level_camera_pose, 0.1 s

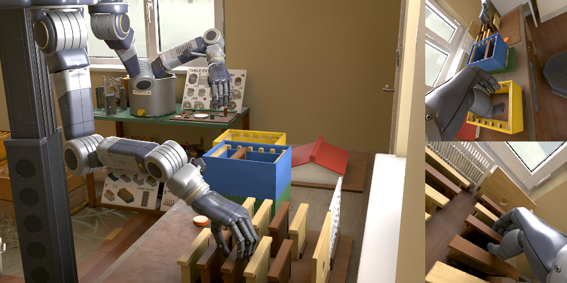R 36 511 925, 14 98 -10, 93 -17 -33, 27, tips 15 26 124, 21 68 126, 4 68 126, -12 68 121, -27 70 109. L 2 363 1704, 0 100 -1, -14 1 99, 29, tips 15 -25 124, 21 -69 126, 4 -69 126, -12 -69 121, -28 -71 109. Base. Camera 605, -1 28 96, 100 2 0
R509628481514598490593483467027t500500500i500500500m500500500r500500500l500500500 L500591676500600499486501599029t500500500i500500500m500500500r500500500l500500500 B500500500

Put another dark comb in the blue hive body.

R509628481515598489593483467028t500499500
